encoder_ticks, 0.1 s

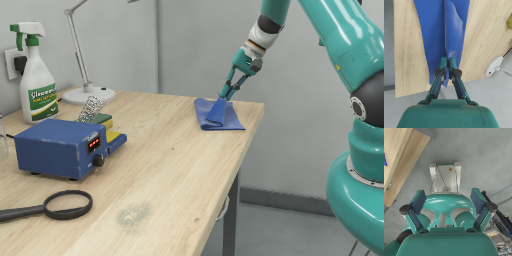R joints -33 20 99 -17 73 40, 407 -51 1087, 0 0 -100, 0 -100 0, 96. L joints -14 39 99 -61 59 28, 551 213 945, 22 45 -87, 37 78 50, 3. Torso joints 541. Camera -407 833 1270, 83 -44 -35, -47 -88 0
1671,2276,3178,1849,2876,2505,96,1884,2488,3178,1355,2722,2364,3,541

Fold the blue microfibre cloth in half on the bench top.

1671,2276,3178,1849,2876,2504,96,1881,2488,3181,1353,2722,2369,0,541
